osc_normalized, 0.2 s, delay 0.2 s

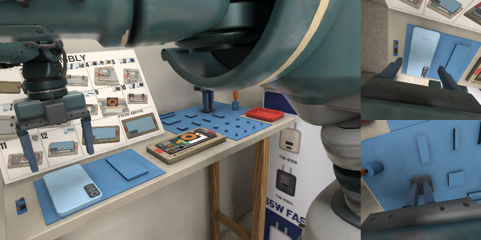R 552 -230 20, 0 0 -100, -2 100 0, 14. L 362 341 74, 0 0 -100, 1 -100 0, 92. Base. Camera -116 395 271, 77 -56 -31, -60 -80 -6

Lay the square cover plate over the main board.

[-0.025, 0.013, 0.036, 0.000, 0.000, 0.000, 0.83, 0.000, 0.000, 0.000, 0.000, 0.000, 0.000, -0.66, 0.000, 0.000, 0.000]
